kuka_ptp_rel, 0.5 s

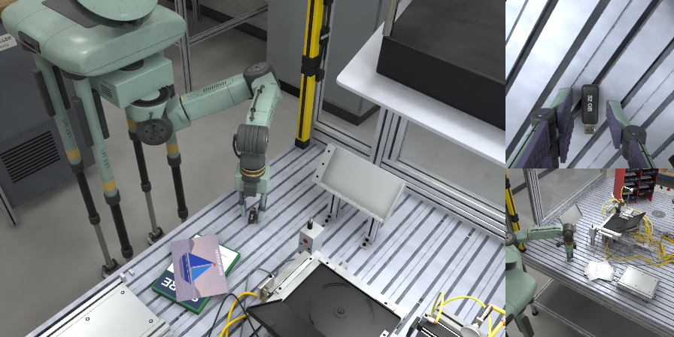R joints -56 109 76 109 -112 -96 -1, 665 -18 30, 0 0 -100, -83 -56 0, 33. Torso joints 580. Camera 1242 -644 938, -51 55 -66, 73 68 1

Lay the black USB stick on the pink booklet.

PTP_REL {A1 0.03, A2 -0.60, A3 0.76, A4 0.60, A5 0.77, A6 0.61, A7 -0.27}
GRIP(11.0)
SET_torso({t1 1.0})
